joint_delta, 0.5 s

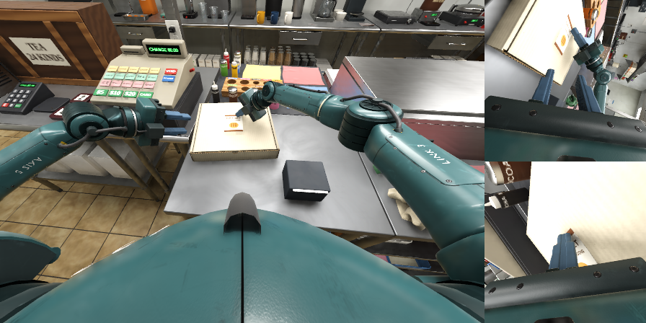R joints 79 6 -97 39 114 -35 -124, 699 14 71, 43 56 -71, -43 -56 -71, 0. L joints 34 65 -37 123 -106 41 83, 483 172 189, 59 -63 -50, 27 -43 86, 36. Torso joints 434. Base. Head 0 52. Camera 103 0 495, 62 0 -79, 0 -100 0

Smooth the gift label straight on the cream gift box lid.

R495493502486502496492500 L502498499494506500493500 B500500500 E499500
